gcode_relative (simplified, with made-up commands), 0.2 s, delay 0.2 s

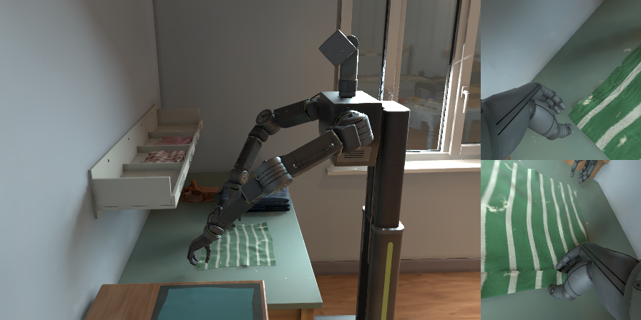R 472 -182 22, -22 -18 -96, 63 72 -28, 29, tips 13 18 105, 17 60 105, 3 60 105, -11 61 102, -23 63 92. L 595 163 40, -5 1 -100, -99 10 5, 27, tips 12 -19 105, 18 -59 105, 4 -59 105, -10 -59 102, -24 -61 92. Base. Camera 425 1528 867, 1 -95 -31, -100 -1 -2

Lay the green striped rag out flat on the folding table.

T1 G91 G1 X0.0 Y0.0 Z0.0 A0.0 B0.0 C0.0 S29.9
T2 G91 G1 X-11.9 Y-5.9 Z10.6 A-0.2 B0.4 C-1.5 S26.4
